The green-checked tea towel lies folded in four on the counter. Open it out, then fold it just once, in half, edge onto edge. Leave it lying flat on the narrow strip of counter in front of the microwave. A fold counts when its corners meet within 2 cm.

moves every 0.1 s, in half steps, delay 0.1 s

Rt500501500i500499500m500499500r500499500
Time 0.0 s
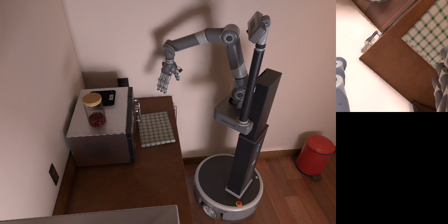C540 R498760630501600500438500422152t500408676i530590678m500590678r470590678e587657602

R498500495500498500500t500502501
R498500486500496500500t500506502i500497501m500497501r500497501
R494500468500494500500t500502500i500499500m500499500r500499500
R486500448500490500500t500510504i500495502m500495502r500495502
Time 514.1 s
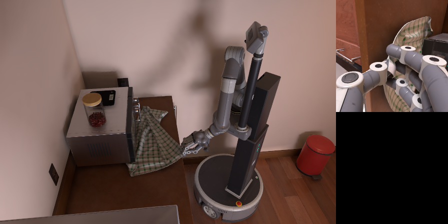C540 R518797504425565487435424494000t500493675i530499676m500513680r470498676e590672570

R474478502494496477500
R469478500492494476500
R468478501490494477500
R469478500491494478500e488498532
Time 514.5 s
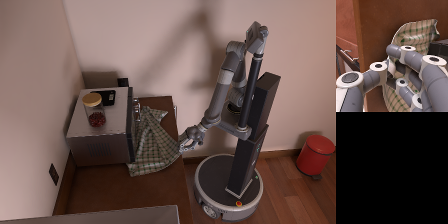C540 R513793505438577482423436495000t500493675i530499676m500513680r470498676e593670578

R467480499490494479500
R464486500489496478500
R465490502489496478500
R467494503490494481500
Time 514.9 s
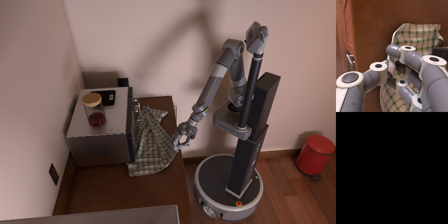C540 R505788504454585473413451496000t500493675i530499676m500513680r470498676e589670584

R465500502488494485500
R465506498485494485500
R462512496483494485500
R454516497482494486500
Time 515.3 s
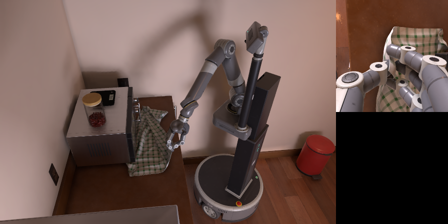C540 R498788504466587463408462496000t500493675i530499676m500514680r470498676e577673592

R453520496481494488500
R455522495480494487500
R457522491480494487500
R457522491480494490500
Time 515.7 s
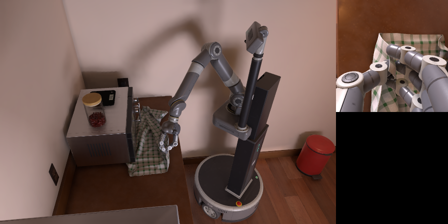C540 R488792503476584451404471497000t500493675i530499676m500514681r470498676e560683603

R463522492482494491500
R471520494486496493500
R479516496489498494500
R487510495492498498500
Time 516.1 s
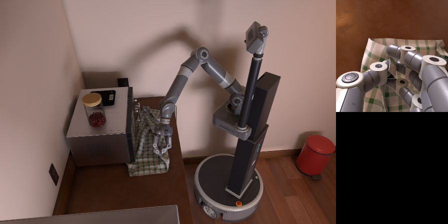C540 R480796501484579440403477496000t500493674i530499676m500514681r470498676e546697613

R492504498496500500500
hold
hold
R503502499
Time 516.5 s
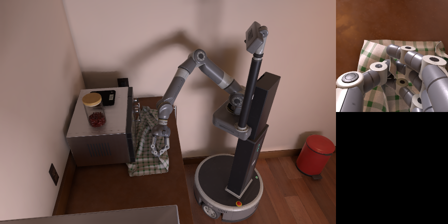C540 R478797500486576437402479496000t500493674i530499676m500514681r470498676e543701615

hold
hold
hold
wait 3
R500502500498500499500
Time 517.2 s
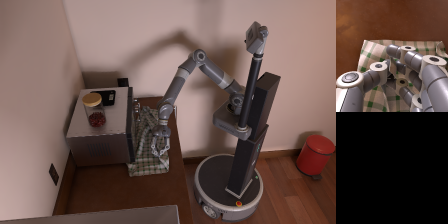C540 R478798500486576437402478496000t500493674i530499676m500514681r470498676e543701615

R497506501
R494510499496498498500
R490514497494498499500
R488518498492500498500
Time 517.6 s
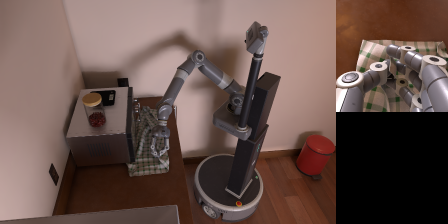C540 R477799500487575435402479496000t500493674i530499676m500514681r470498676e541703616

R488518498492500498500
R489516499494500499500
R491514500494500499500
R494510499494498499500
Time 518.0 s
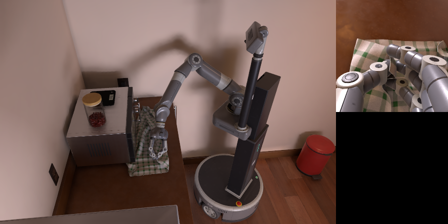C540 R475803499488572432402480497000t500493674i530499676m500514681r470498676e537710619

R496508498
R498504499
hold
hold
